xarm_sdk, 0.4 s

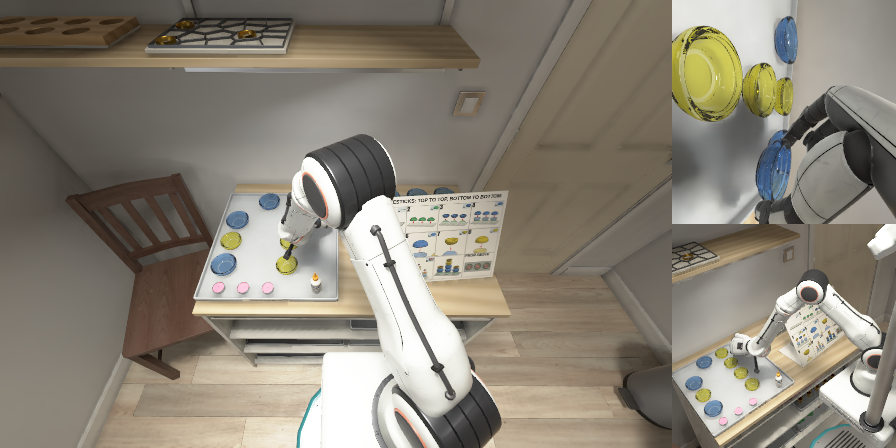R 694 221 62, 48 -56 -68, 76 65 0, 55, tips 22 14 176, 21 116 178, 9 63 90, -14 60 80, -31 59 73. Base. Head 0 50. Camera 19 158 828, 64 0 -77, 0 -100 0
arm.set_servo_cartesian([693.8, 221.5, 62.5, 179.8, 47.1, 130.2])
arm.set_gripper_position(340)
arm.move_thumb(21.6, 14.0, 176.5)
arm.move_index(21.3, 116.4, 178.1)
arm.move_middle(8.8, 63.3, 89.6)
arm.move_ring(-14.4, 59.9, 79.9)
arm.move_little(-30.8, 58.8, 72.6)
base.move(0.0, 0.0, 0.0)
head.move(-0.1, 50.5)

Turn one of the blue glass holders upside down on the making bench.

arm.set_servo_cartesian([698.7, 211.0, 87.1, 171.9, 45.8, 116.3])
arm.set_gripper_position(246)
arm.move_thumb(21.6, 26.1, 176.4)
arm.move_index(22.2, 103.3, 177.1)
arm.move_middle(8.8, 63.3, 89.5)
arm.move_ring(-14.7, 60.4, 79.5)
arm.move_little(-29.7, 58.0, 73.2)
base.move(0.1, 0.0, 0.0)
